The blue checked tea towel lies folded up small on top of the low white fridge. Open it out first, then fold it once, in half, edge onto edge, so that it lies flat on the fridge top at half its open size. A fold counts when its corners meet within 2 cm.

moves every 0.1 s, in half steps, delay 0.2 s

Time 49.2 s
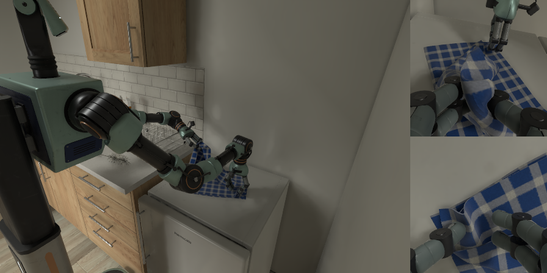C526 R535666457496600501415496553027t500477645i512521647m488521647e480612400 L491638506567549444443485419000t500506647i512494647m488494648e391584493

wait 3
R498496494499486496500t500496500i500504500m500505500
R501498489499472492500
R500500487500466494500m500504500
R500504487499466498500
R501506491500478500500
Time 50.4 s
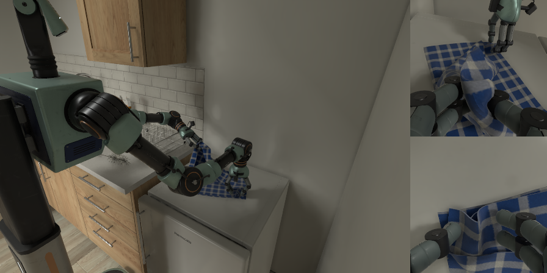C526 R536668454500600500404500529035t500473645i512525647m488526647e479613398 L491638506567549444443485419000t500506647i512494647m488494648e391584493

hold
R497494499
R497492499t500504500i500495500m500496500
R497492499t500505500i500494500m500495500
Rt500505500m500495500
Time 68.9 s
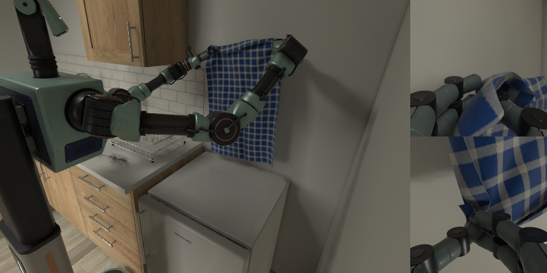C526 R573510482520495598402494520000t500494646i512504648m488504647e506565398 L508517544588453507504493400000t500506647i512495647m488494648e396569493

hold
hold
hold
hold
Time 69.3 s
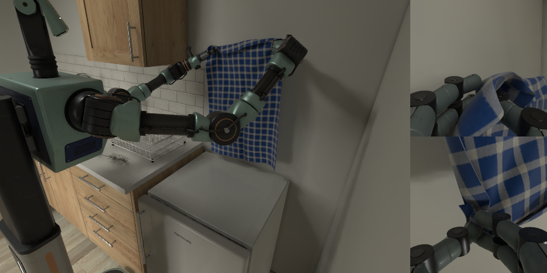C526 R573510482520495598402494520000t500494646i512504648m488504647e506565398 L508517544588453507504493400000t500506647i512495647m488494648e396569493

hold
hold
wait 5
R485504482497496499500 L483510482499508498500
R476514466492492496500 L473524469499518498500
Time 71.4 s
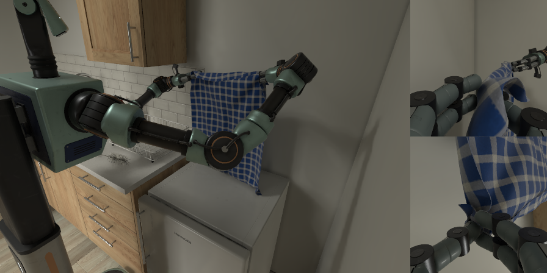C526 R553540459488528595401499488000t500493646i512504648m488504647e506571368 L487547522588472461461505408000t500506647i512495647m488494648e385594491

R441562457475470502500 L441560459508520516500
R441560457478470503500 L441556459506518513500
R450550464480476505500 L450548464503516509500
R461536471484482503500 L461534473503512508500
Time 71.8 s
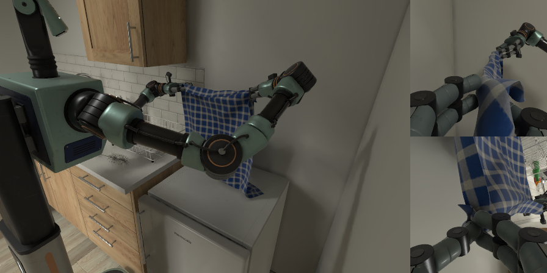C526 R543553451472541587404495471000t500493646i512504648m488504647e504570360 L477560515585485450450505413000t500506647i512495647m488494648e380603488

R464530476488482502500 L467528478502510506500
R464532476489482504500 L466530476502510506500
R454544469486476507500 L454540469502512506500
R445556462482470508500 L441552463502512506500
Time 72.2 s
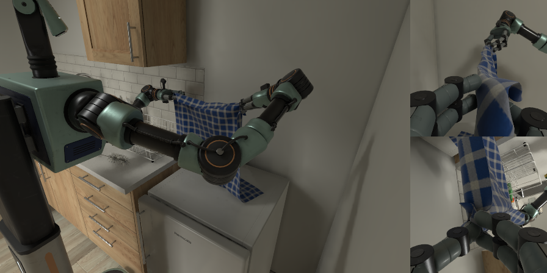C526 R533564443456552573411487456000t500493646i512504647m488504647e503570356 L467570508580493441441503419000t500506647i512495647m488494648e376609485

R440564459480468511500 L436558461502512506500
R439566458481470513500 L434562461504512507500
R441566457483472512500i500479489 L434560461504508507500
R441568457483472512500 L433560460504506507500
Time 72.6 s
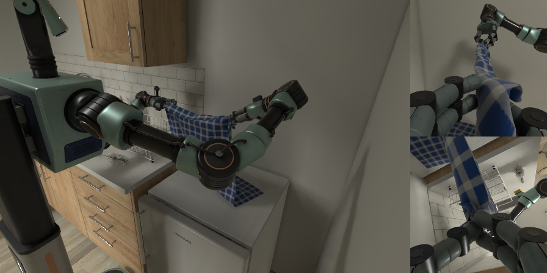C526 R523576436440556557423476442000t500493646i512504647m488504647e501572354 L456581501576497435435501424000t500506647i512495647m488494648e369616480

R440566459486474513500 L436560456506506504500
R440566461486476513500 L442560454506506504500
R440570459486478513500 L445560451506504506500
R440570459486480513500 L446558449507502508500
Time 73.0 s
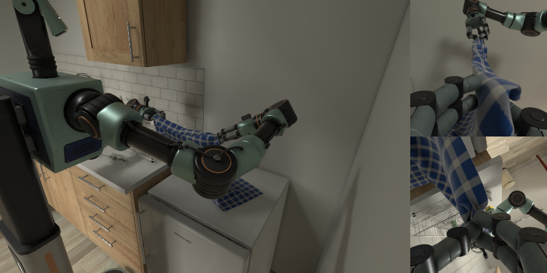C526 R510591427425555537438461431000t500493646i512504647m488504647e499574350 L443595492573503431431501427000t500506647i512495647m488494648e359625472

R443568456487484511500 L446556449507500508500
R444568454486484509500 L449556450509500508500
R444570449484486510500 L449556450509502508500
R447570451486488507500 L449554450507500508500
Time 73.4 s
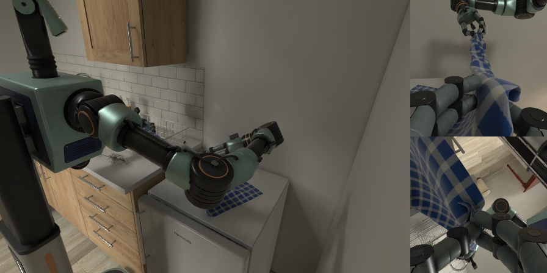C526 R498606419415549520453449428000t500493646i512504647m488503647e496576346 L432607482572510431431501428000t500506647i512495647m488494648e349630460

R453568450485490505500 L453550450507500508500
R454570452486494503500 L455550450507500508500
R454574452485496501500 L455548450504498507500
R454574452486498496500 L455548450503498508500
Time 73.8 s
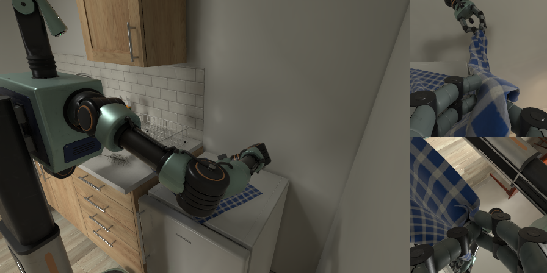C526 R487621408411545507463438430000t500493646i512504647m488503647e493578341 L422620471571518432431501428000t500506647i512495647m488494648e339632446

R455576454485502494500 L455546448503498508500
R457574454487504492500 L457544449503500508500
R458576453486506490500 L457544449501500508500
R460576452485506488500 L459542449499500509500
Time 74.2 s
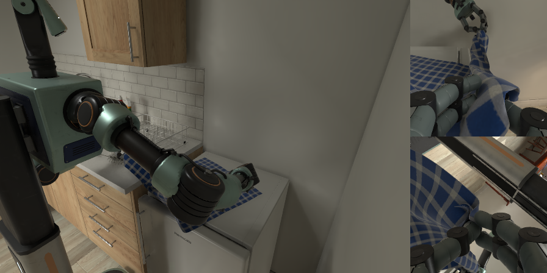C526 R478637398411546502463432437000t500493646i512504647m488503647e490578337 L413630461571524434432500426000t500506647i512495647m488494648e330631433

R462572452487506487500 L462542450494498508500
R464568451487506487500 L465542453494498508500
R476542466490504491500 L477528470496500506500
hold
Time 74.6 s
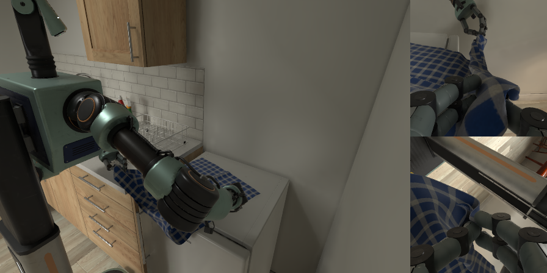C526 R470654388415552501456429446000t500493646i512504647m488503647e486577332 L405640450570528434433495426000t500506647i512495647m488494648e322627420

L498500501
hold
R498498501
hold
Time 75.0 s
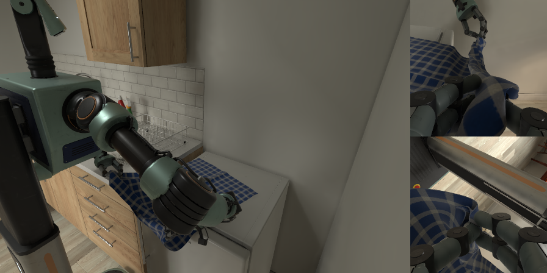C526 R467659384417556500452428449000t500493646i512504647m488503647e485576331 L402643446570528434433492426000t500506647i512495647m488494648e320625417

L498498501
L499500503
hold
hold
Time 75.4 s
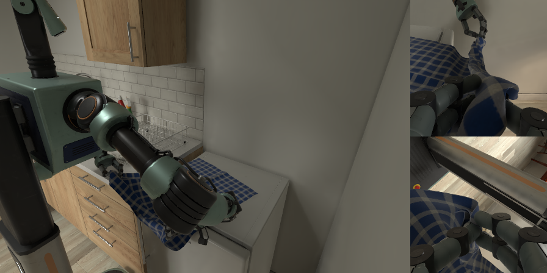C526 R467659384417556500452428449000t500493646i512504647m488503647e485576331 L402643446570528434433492426000t500506647i512495647m488494648e320625417

hold
hold
hold
hold
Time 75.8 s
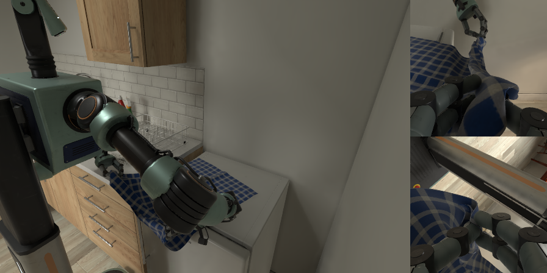C526 R467659384417556500452428449000t500493646i512504647m488503647e485576331 L402644446570528434433492426000t500506647i512495647m488494648e320625417

hold
hold
hold
hold
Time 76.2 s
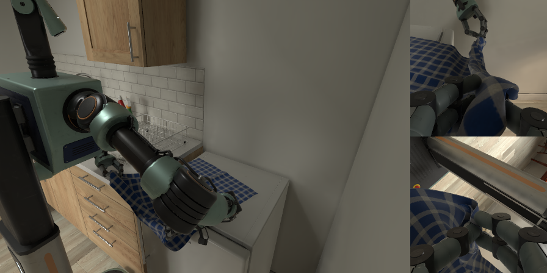C526 R467659384417556500452428449000t500493646i512504647m488503647e485576331 L402644446570528434433492426000t500506647i512495647m488494648e320625417

hold
hold
hold
hold
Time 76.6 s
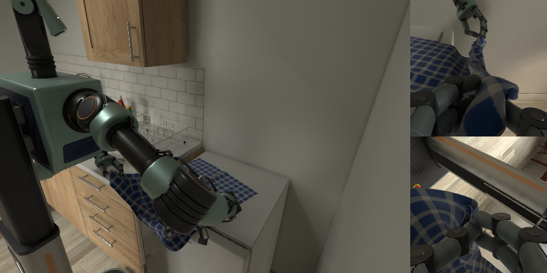C526 R467659384417556500452428449000t500493646i512504647m488503647e485576331 L402644446570528434433492426000t500506647i512495647m488494648e320625417

hold
hold
hold
hold
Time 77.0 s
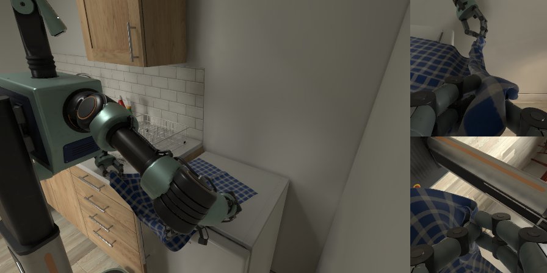C526 R467659384417556500452428449000t500493646i512504647m488503647e485576331 L402644446570528434433492426000t500506647i512495647m488494648e320625417

hold
hold
hold
hold
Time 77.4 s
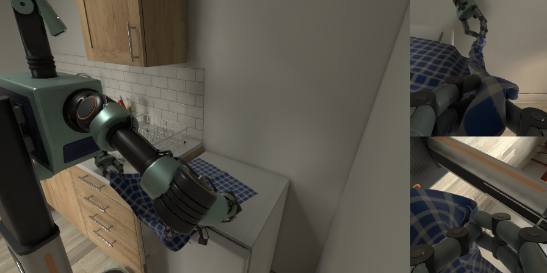C526 R467659384417556500452428449000t500493646i512504647m488503647e485576331 L402644446570528434433492426000t500506647i512495647m488494648e320625417

hold
hold
hold
hold
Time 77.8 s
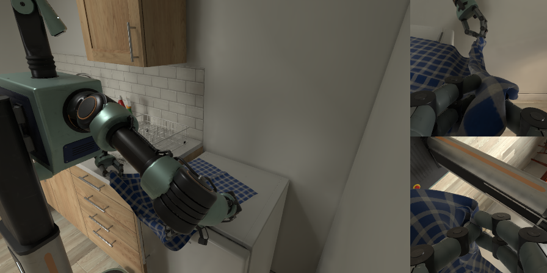C526 R467659384417556500452428449000t500493646i512504647m488503647e485576331 L402644446570528434433492426000t500506647i512495647m488494648e320625417

hold
hold
hold
hold
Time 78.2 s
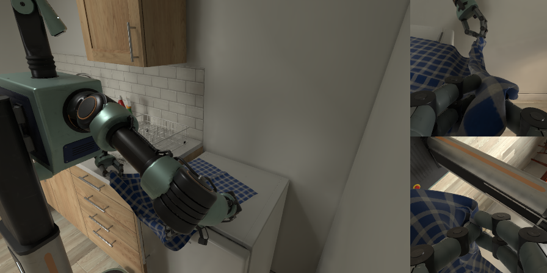C526 R467659384417556500452428449000t500493646i512504647m488503647e485576331 L402644446570528434433492426000t500506647i512495647m488494648e320625417

hold
hold
hold
hold
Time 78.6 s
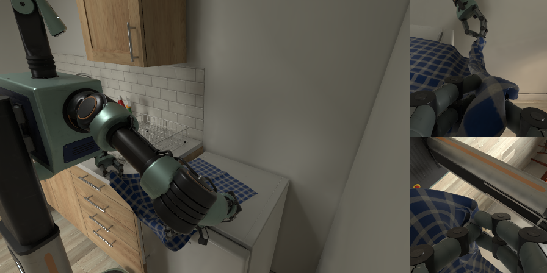C526 R467659384417556500452428449000t500493646i512504647m488503647e485576331 L402644446570528434433492426000t500506647i512495647m488494648e320625417

hold
hold
hold
hold
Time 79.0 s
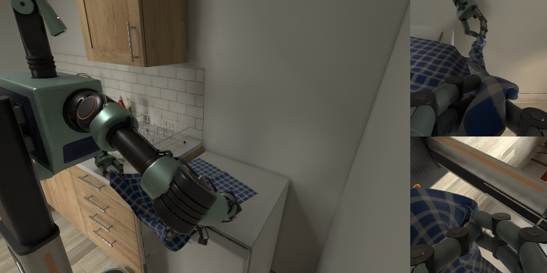C526 R467659384417556500452428449000t500493646i512504647m488503647e485576331 L402644446570528434433492426000t500506647i512495647m488494648e320625417

hold
hold
hold
hold
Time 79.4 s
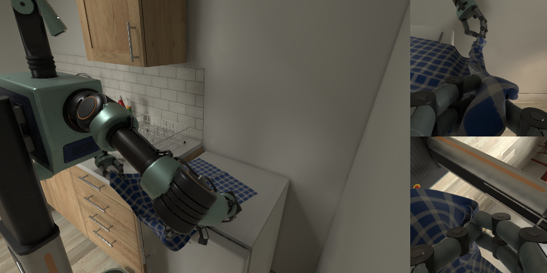C526 R467659384417556500452428449000t500493646i512504647m488503647e485576331 L402644446570528434433492426000t500506647i512495647m488494648e320625417

hold
hold
hold
hold
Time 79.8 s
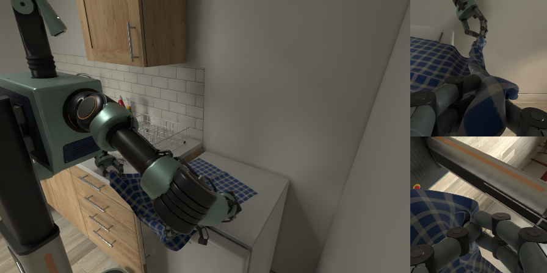C526 R467659384417556500452428449000t500493646i512504647m488503647e485576331 L402644446570528434433492426000t500506647i512495647m488494648e320625417

hold
hold
hold
hold
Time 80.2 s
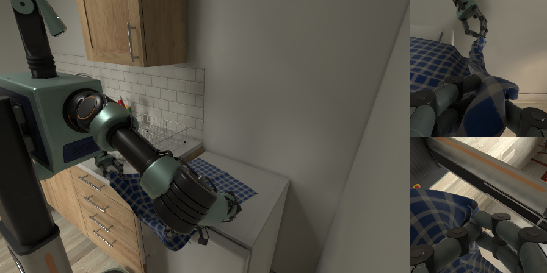C526 R467659384417556500452428449000t500493646i512504647m488503647e485576331 L402644446570528434433492426000t500506647i512495647m488494648e320625417

hold
hold
hold
hold
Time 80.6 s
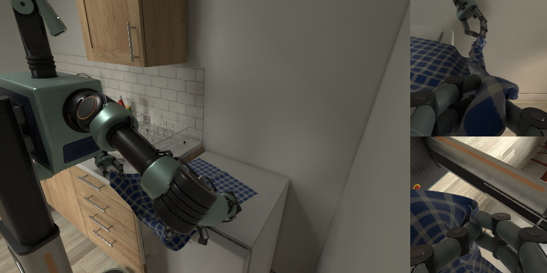C526 R467659384417556500452428449000t500493646i512504647m488503647e485576331 L402644446570528434433492426000t500506647i512495647m488494648e320625417

hold
hold
hold
hold
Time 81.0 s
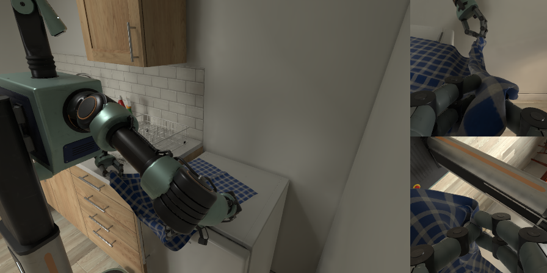C526 R467659384417556500452428449000t500493646i512504647m488503647e485576331 L402644446570528434433492426000t500506647i512495647m488494648e320625417

hold
hold
hold
hold
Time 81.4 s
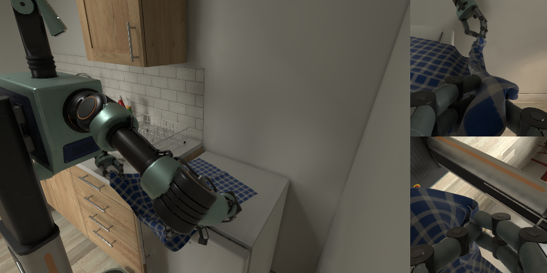C526 R467659384417556500452428449000t500493646i512504647m488503647e485576331 L402644446570528434433492426000t500506647i512495647m488494648e320625417

hold
hold
hold
hold
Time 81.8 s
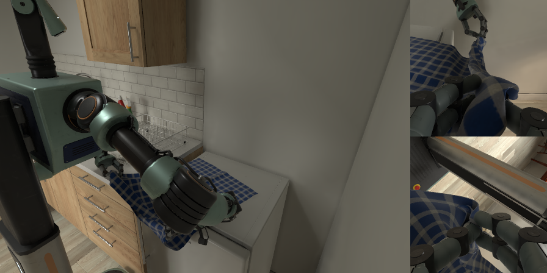C526 R467659384417556500452428449000t500493646i512504647m488503647e485576331 L402644446570528434433492426000t500506647i512495647m488494648e320625417

hold
hold
hold
hold
